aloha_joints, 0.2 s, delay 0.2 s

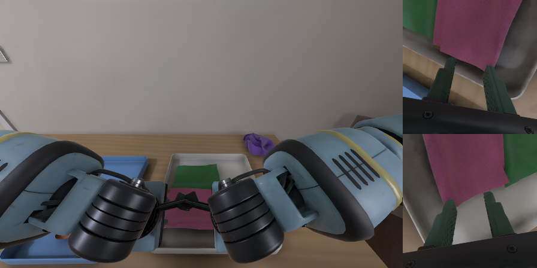R joints 143 21 -103 132 70 -82 22, 432 -44 838, 48 4 -88, 88 1 48, 36. L joints 146 31 -108 138 68 -79 20, 433 98 838, 49 -3 -87, -87 -1 -49, 36. Torso joints 274. Base. Head 0 32. Camera 242 0 1197, 85 0 -53, 0 -100 0
[2.549, 0.538, -1.879, 2.404, 1.192, -1.382, 0.352, 0.33, 2.490, 0.364, -1.803, 2.295, 1.216, -1.438, 0.392, 0.33, 0.274, 0.000, 0.000, 0.000, 0.000, 0.559]

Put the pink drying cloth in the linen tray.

[2.556, 0.575, -1.832, 2.213, 1.477, -1.323, 0.069, 0.33, 2.475, 0.409, -1.738, 2.111, 1.469, -1.399, 0.145, 0.33, 0.276, 0.000, 0.000, 0.000, 0.000, 0.559]
